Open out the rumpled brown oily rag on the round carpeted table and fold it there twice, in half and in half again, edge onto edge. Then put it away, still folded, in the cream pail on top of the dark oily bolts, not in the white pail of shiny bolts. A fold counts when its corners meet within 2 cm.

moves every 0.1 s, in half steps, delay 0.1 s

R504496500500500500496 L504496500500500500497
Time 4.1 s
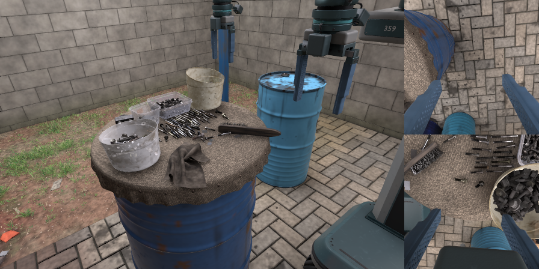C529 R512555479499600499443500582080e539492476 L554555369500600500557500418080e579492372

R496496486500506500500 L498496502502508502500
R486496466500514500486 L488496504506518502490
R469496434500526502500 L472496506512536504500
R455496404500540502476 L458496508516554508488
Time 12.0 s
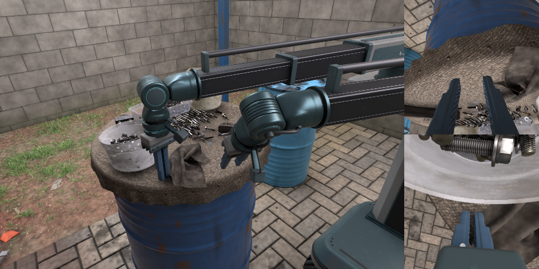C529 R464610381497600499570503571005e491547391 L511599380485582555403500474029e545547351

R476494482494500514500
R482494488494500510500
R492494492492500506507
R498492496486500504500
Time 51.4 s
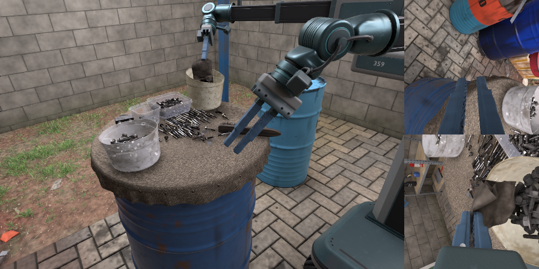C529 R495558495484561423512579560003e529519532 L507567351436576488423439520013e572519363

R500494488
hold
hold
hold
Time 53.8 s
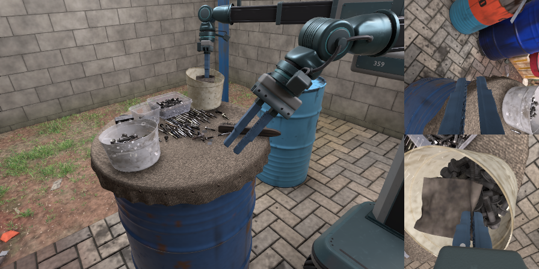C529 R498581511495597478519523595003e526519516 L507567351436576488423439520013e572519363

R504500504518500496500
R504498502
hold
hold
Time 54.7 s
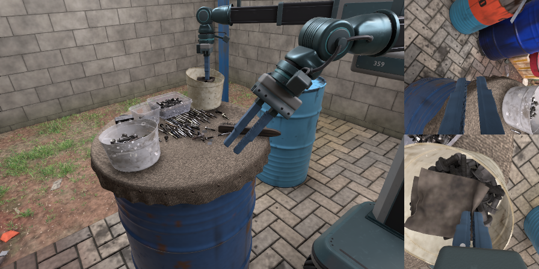C529 R498582512498600491520509598003e525519509 L507567351436576488423439520013e572519363

R504496488
R502496490
hold
hold
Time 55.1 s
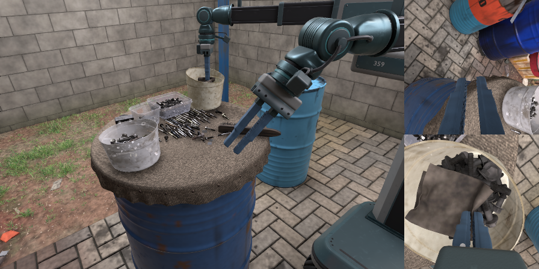C529 R498582509498600491520509598003e525519507 L507567351436576488423439520013e572519363

hold
R504496500500500500517
hold
hold
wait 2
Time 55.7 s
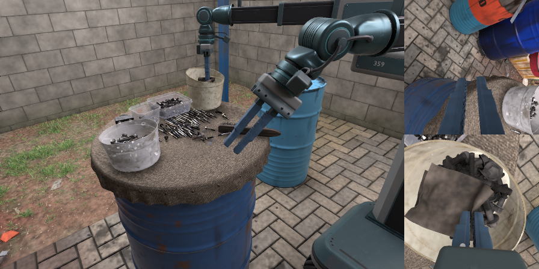C529 R499582509498600491520509598009e525519507 L507567351436576488423439520013e572519363

hold
R502494500496500502500
R502492498488500504500
R502488500476500506500
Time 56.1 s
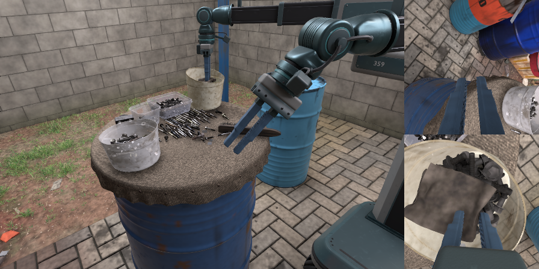C529 R498582509497599490520510597020e525519507 L507567351436576488423439520013e572519363

R504480500464500506500
R504470500458500508500
R502464498458500508500
R502464498464500508500
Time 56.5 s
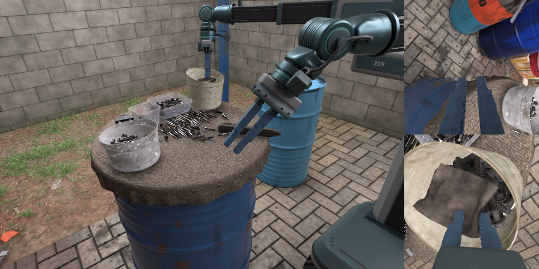C529 R499579509493595468519533593020e527519519 L507567351436576488423439520013e572519363

R502470500474500506500
R504480500486500504500
hold
R502494498498500500500
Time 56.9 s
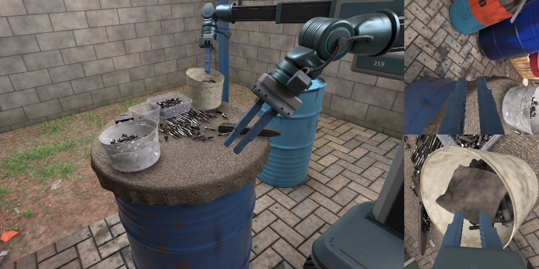C529 R498574509489586451517550585020e529519529 L507567351436576488423439520013e572519363

hold
hold
hold
R504488500494500502500
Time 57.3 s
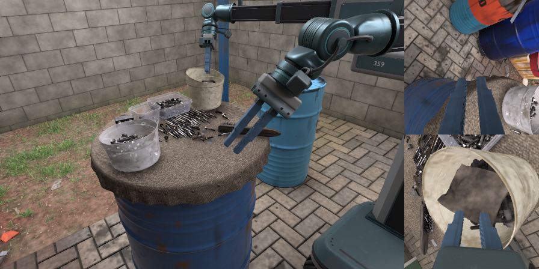C529 R498574509489586450517551584020e529519529 L507567351436576488423439520013e572519363

R504476500484500504500
R502460500474500506500
R502446498464500506508
R502436500460500508500
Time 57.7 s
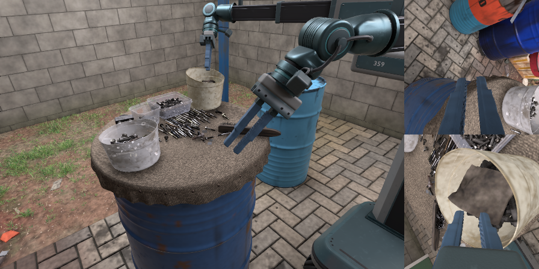C529 R498569509487578439515563576020e530519534 L507567351436576488423439520013e572519363

R504430504460500508526
R506428512460500508500
R508430520464500506509
R506444516472500506500
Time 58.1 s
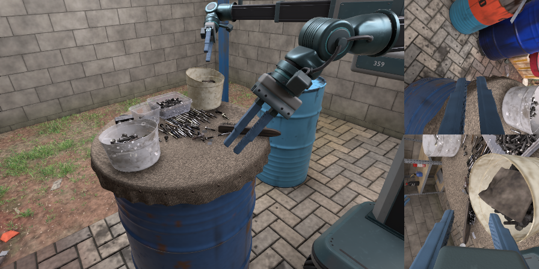C529 R499556511483557420511582556048e532519546 L507567351436576488423439520013e572519363

R504460508482500504500
R504478502
R504490500
hold
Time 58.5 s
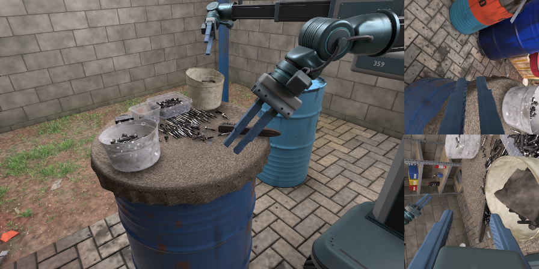C529 R499550513482548414510588547048e533519552 L507567351436576488423439520013e572519363

hold
hold
hold
hold
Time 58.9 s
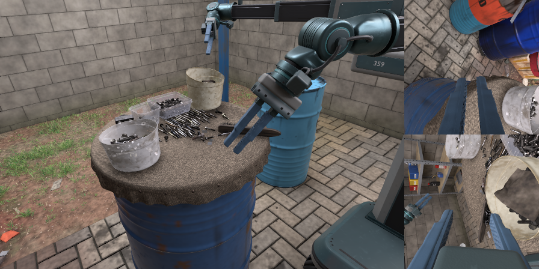C529 R499550513482548414510588547048e533519552 L507567351436576488423439520013e572519363

hold
hold
hold
hold
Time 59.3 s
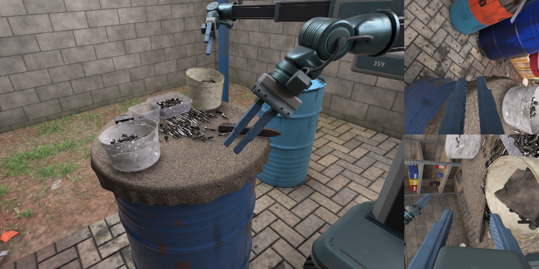C529 R499550513482548414510588547048e533519552 L507567351436576488423439520013e572519363

done
